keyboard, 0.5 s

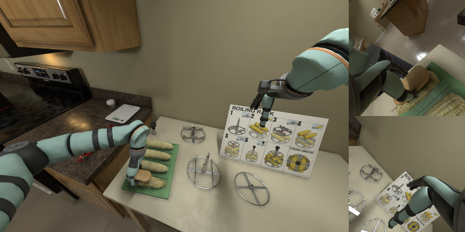R 270 217 304, -1 100 0, 26 0 96, 81, tips 13 -10 103, 18 89 104, 3 89 105. L -154 498 249, 7 99 14, 19 -16 97, 38, tips 12 -13 104, 17 -63 105, 4 -63 105. Base. Camera 1448, 0 59 80, 100 0 0

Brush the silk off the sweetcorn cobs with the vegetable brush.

R> a1 L> d29 r1 s6 i1 q1 j4 x15
